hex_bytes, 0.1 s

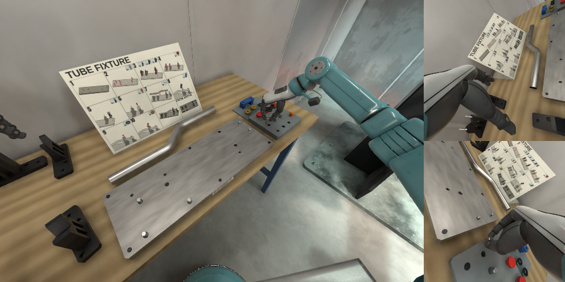R 222 412 494, 1 100 0, -93 1 36, 1, tips 16 34 124, 17 56 126, 7 44 68. L -408 239 175, 0 100 0, 0 0 -100, 96, tips 15 12 123, 21 -106 124, 4 -106 125. Base. Camera 1337, 0 75 67, 100 0 0

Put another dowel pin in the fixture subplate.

8EC89E7D6800800800FFF8008008008008008008008007F4800800800800800800000800800800800800800800800800800800800
